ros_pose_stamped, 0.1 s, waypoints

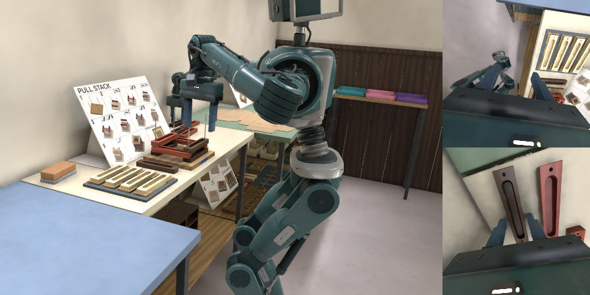R 546 -486 21, 0 1 -100, -96 30 1, 45. L 290 330 225, 0 0 -100, 93 -37 0, 66. Base. Camera 108 1356 493, 11 -95 -30, -99 -13 6
right_pose: {position: {x: 0.5463, y: -0.4861, z: 0.0215}, orientation: {x: -0.594, y: 0.805, z: 0.005, w: 0.001}}
right_gripper: {position: 0.0447}
left_pose: {position: {x: 0.2903, y: 0.3300, z: 0.2247}, orientation: {x: 0.827, y: 0.562, z: 0.000, w: 0.000}}
left_gripper: {position: 0.0658}
base: {forward: 0.0000, left: 0.0000, turn_left: 0.000}

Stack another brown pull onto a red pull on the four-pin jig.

right_pose: {position: {x: 0.5463, y: -0.4861, z: 0.0176}, orientation: {x: -0.594, y: 0.805, z: 0.004, w: 0.002}}
right_gripper: {position: 0.0197}
left_pose: {position: {x: 0.2911, y: 0.3301, z: 0.2242}, orientation: {x: 0.827, y: 0.562, z: 0.000, w: 0.000}}
base: {forward: 0.0000, left: 0.0002, turn_left: 0.001}
